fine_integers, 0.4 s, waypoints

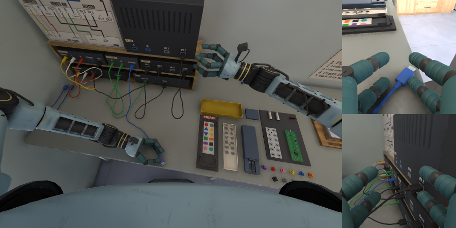R 544 -106 1081, 44 90 5, 90 -44 0, 49, tips 19 -33 131, 19 33 131, -19 33 131, -19 -33 131. L 256 52 830, -30 -90 -32, -95 32 0, 22, tips 19 19 131, 19 -19 131, -19 -20 131, -19 20 132. Base. Head 0 60. Camera 120 0 1415, 49 0 -87, 0 -100 0
54357,-10616,108137,-14874,-9268,-15697,4926,1858,-3292,13115,1857,3254,13097,-1857,3273,13120,-1857,-3264,13088,25617,5217,82973,11602,-16196,8351,2236,1854,1923,13117,1857,-1933,13114,-1857,-1995,13111,-1857,1994,13164,0,0,0,11,10520

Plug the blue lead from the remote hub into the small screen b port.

54368,-10610,108131,-14877,-9265,-15695,4945,1858,-3259,13119,1857,3204,13102,-1857,3244,13124,-1857,-3248,13093,29540,1685,82772,12467,-15752,8969,2214,1854,1915,13121,1857,-1915,13118,-1857,-1967,13125,-1857,2003,13159,13,-8,-3,8,10519
